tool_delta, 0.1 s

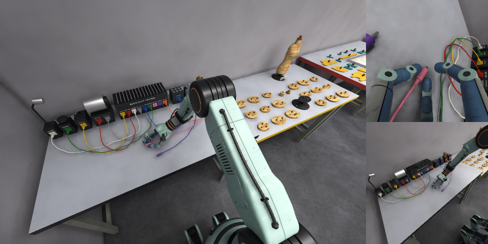R -191 660 437, -78 54 -31, -57 -42 71, 25, tips 0 -19 147, 20 12 147, -16 9 147. Base. Camera 681, 0 75 67, 100 0 0

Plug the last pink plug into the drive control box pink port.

R500500500500500500499t500503500i501501500m502499500
